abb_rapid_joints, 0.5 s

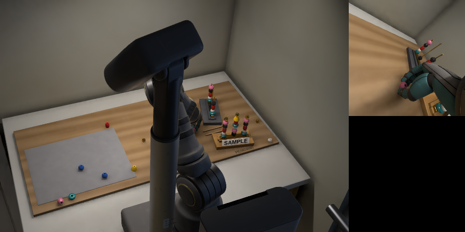R joints -20 36 -40 120 -46 4 90, 465 -175 31, 0 0 -100, 60 -80 0, 14, tips 13 26 104, 20 52 105, 5 52 105. Torso joints 583. Base. Camera -589 386 1160, 68 -31 -67, -38 -92 5
MoveAbsJ [-20.4,36.4,-40.4,120.2,-45.5,3.7,90.0], vmax, fine, tool0;
g_MoveTo 13.6;
Set_thumb [12.9,25.9,104.1];
Set_index [20.1,52.4,105.2];
Set_middle [5.2,51.7,104.9];
Set_torso [583.1];
Set_base [0.0,0.0,0.0];

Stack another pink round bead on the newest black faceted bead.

MoveAbsJ [-0.7,24.3,-22.7,103.3,-34.3,33.8,75.5], vmax, fine, tool0;
g_MoveTo 0.0;
Set_thumb [13.9,34.3,101.9];
Set_index [19.1,47.4,104.0];
Set_middle [5.0,46.4,103.7];
Set_base [-0.2,0.0,0.0];
